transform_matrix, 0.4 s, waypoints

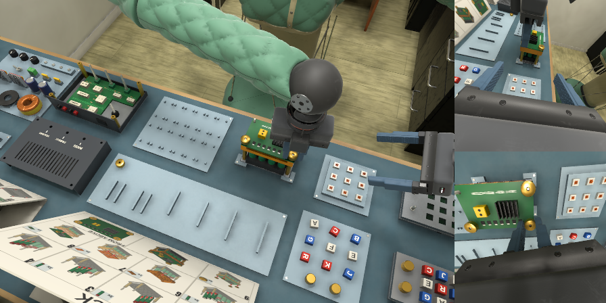R 753 212 95, 0 0 -100, -17 99 0, 20. L 727 373 137, 0 -91 -41, -100 0 0, 96. Base. Camera 1134 222 698, -47 -21 -86, -38 93 -1
right matrix: -0.986 -0.169 -0.001 0.753 -0.169 0.986 0.005 0.212 0.000 0.005 -1.000 0.095; gripper: 0.020
left matrix: -0.002 -1.000 0.003 0.727 -0.406 -0.002 -0.914 0.373 0.914 -0.003 -0.406 0.137; gripper: 0.096
base: 0.000 0.000 0.000

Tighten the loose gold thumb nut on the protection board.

right matrix: -0.742 0.670 0.002 0.753 0.670 0.742 0.004 0.211 0.001 0.004 -1.000 0.095; gripper: 0.000
